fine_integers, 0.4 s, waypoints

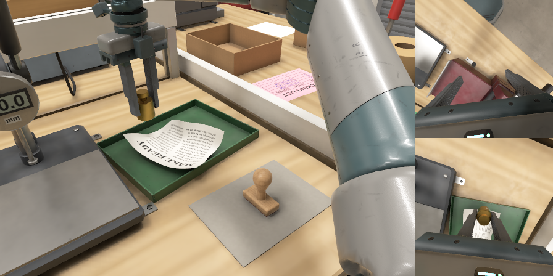R 466 -695 79, 0 -1 -100, -58 -82 0, 40. L 678 -79 245, 0 0 -100, 0 100 0, 128. Camera 213 -121 409, 16 -81 -57, -98 -17 -3
46594,-69532,7922,29901,-9488,61,4045,67837,-7908,24539,19,-31382,-35,12800

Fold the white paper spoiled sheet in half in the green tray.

39760,-74397,10115,29824,-9926,45,2539,67820,-7967,24535,18,-31384,-41,12800
